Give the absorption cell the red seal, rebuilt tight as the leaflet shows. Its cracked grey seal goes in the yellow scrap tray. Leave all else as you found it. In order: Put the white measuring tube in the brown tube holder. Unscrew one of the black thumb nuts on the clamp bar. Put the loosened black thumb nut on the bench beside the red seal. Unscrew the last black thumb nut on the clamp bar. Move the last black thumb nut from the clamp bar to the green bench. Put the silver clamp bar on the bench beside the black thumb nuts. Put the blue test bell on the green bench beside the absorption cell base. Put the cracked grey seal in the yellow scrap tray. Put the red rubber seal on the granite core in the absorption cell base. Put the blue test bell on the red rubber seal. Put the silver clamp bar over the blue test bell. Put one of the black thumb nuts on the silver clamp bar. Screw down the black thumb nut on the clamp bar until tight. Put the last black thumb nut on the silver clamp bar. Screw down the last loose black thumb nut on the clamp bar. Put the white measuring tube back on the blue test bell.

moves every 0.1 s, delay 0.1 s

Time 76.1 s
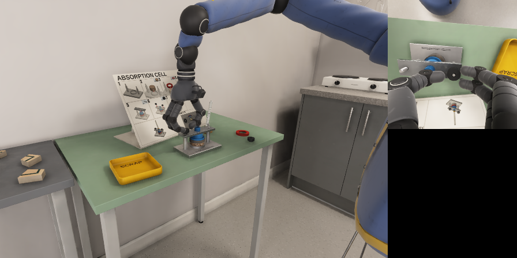C519 R494569443500600500417500444029t500473658i515525660m485525660e582451499

R500499497500550500500e498514506
R501499497500549500500t500502501i500499500m500499500
R500499498500538500500t500506501i500495500m500495500e498509503
R500500499500521500500t500506500e500500500
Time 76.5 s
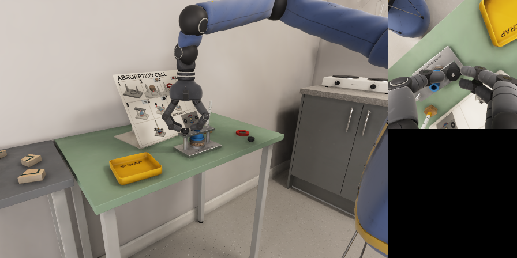C519 R494569443500600500401500512029t500474658i515525660m485525660e581457501

R500499498500508500500i500495500m500495500
Rt500498500i500495500m500495500
R500499499t500500499i500498499m500498499
Rt500502498i500498498m500498498
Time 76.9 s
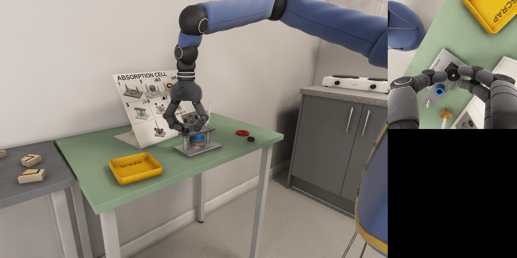C519 R494569443500600500405500532019t500478659i515520661m485520661e581456501

Rt500505498i500497498m500496498
R501499499500487500500i500496498e500496498
R501499499500467500500
R501499499500453500500t500505498i500495498m500495498e501487494
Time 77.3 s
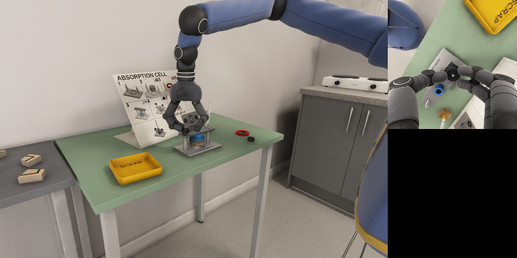C519 R494569443500600500403500525019t500478658i515520660m485519660e582455501

R500499500500448500500i500494498m500494498
R500499500500448500500i500493497m500494497
R500499500501448500500t500506497m500493497e500486492
R499499500501448500500t500507497i500492497
